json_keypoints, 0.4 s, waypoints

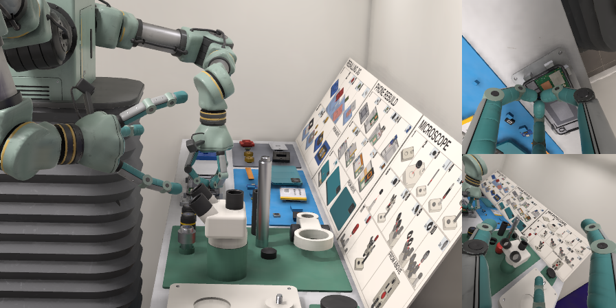R 284 -423 1029, 82 57 -7, 57 -82 3, 142, tips 0 -82 147, 71 41 147, -71 41 147. L 369 92 795, 0 1 -100, -100 2 0, 7, tips 0 11 132, 10 -6 132, -10 -6 132. Base. Camera 348 -1605 1313, 4 97 -25, 100 -3 3
{"right": {"points": [185.9, -491.3, 1037.1, 238.2, -356.6, 1026.4, 330.6, -489.7, 1030.9], "thumb": [0.0, -81.8, 146.7], "index": [70.7, 40.7, 146.7], "middle": [-70.7, 40.7, 146.7]}, "left": {"points": [369.3, 91.7, 914.5, 355.1, 92.7, 794.6, 382.6, 92.1, 794.5], "thumb": [0.0, 11.3, 132.2], "index": [10.5, -5.8, 132.4], "middle": [-10.4, -5.7, 132.4]}, "base": [0.0, 0.0, 0.000]}

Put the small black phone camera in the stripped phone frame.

{"right": {"points": [185.8, -491.3, 1037.2, 238.0, -356.7, 1026.3, 330.5, -489.7, 1031.0]}, "left": {"points": [370.9, 91.4, 906.6, 361.3, 91.8, 786.6, 381.3, 91.6, 786.6], "thumb": [0.0, 5.3, 128.1], "index": [1.4, -0.8, 125.5], "middle": [-1.5, -1.7, 125.5]}}
